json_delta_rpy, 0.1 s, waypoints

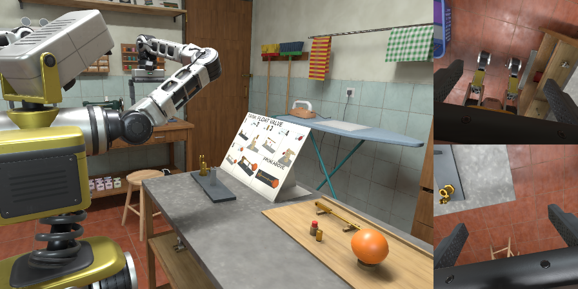R 347 -359 343, 0 0 -100, 0 100 0, 110. L 403 15 348, 0 0 -100, 0 -100 0, 110. Base. Camera -736 -38 472, 84 -48 -26, -49 -87 1

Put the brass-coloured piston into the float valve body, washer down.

{"right": {"position": {"x": 0.3, "y": -0.3, "z": -0.2}}, "left": {"position": {"x": -0.3, "y": -0.1, "z": -0.1}}, "base": {"forward": -49.9, "left": 0.0, "turn_left": 0.0}}
